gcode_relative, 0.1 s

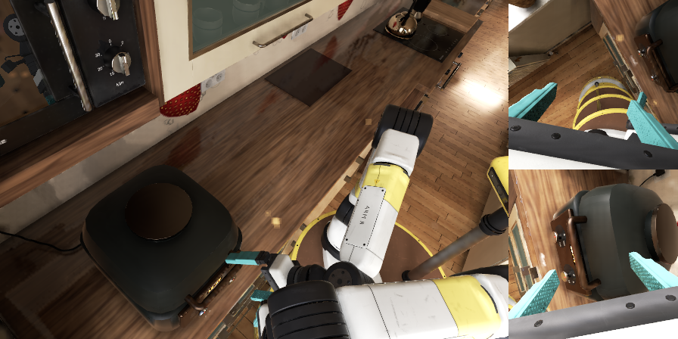R 488 63 283, 61 -35 -72, 52 -51 69, 110. L 485 248 413, 0 0 -100, 0 -100 0, 110. Camera 594 305 1005, -17 -60 -78, -98 10 14

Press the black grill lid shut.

G4 P0
